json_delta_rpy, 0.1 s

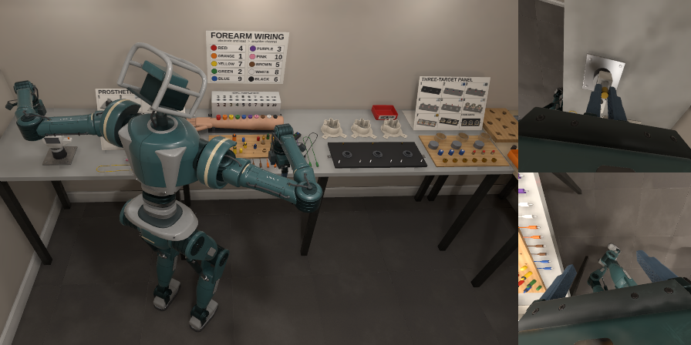R 290 -343 1023, 0 0 -100, -71 -70 0, 110. L 33 730 975, 0 0 -100, 85 53 0, 12. Base. Camera -762 -723 2120, 65 29 -71, 46 -89 6

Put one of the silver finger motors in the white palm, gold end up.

{"left": {"position": {"x": -0.4, "y": 0.2, "z": -2.0}, "grip": 0.00}}
